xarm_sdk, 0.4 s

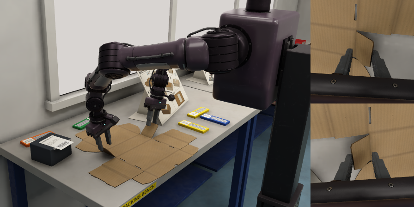R 535 -190 61, 3 24 -97, 11 97 24, 36. L 568 109 61, -3 -23 -97, 11 97 -23, 36. Base. Camera -269 1089 737, 49 -79 -36, -84 -54 4
right.set_servo_cartesian([535.0, -189.7, 60.9, 166.3, 0.1, 173.7])
right.set_gripper_position(280)
left.set_servo_cartesian([567.8, 108.8, 61.4, -166.5, -0.1, 173.6])
left.set_gripper_position(280)
base.move(0.0, 0.0, 0.0)

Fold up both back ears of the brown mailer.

right.set_servo_cartesian([541.4, -137.2, 78.7, 160.8, -0.2, 173.7])
right.set_gripper_position(278)
left.set_servo_cartesian([561.4, 56.0, 79.2, -161.0, 0.2, 173.6])
left.set_gripper_position(278)
base.move(0.2, 0.0, 0.0)
